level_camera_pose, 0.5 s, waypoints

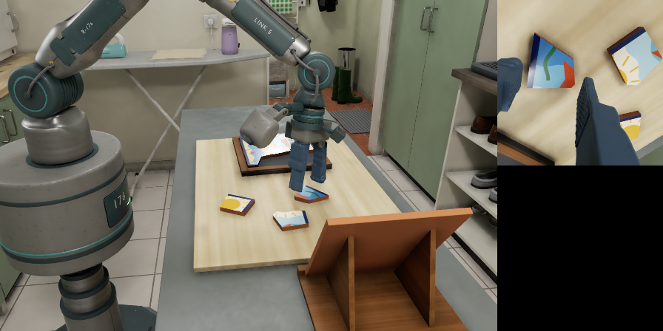R 98 441 802, -13 98 -13, -73 -18 -66, 62. Base. Camera 1355, -1 44 90, 100 2 0
R525610450487598487427482434062 B500500500

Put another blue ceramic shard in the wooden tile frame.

R525616451
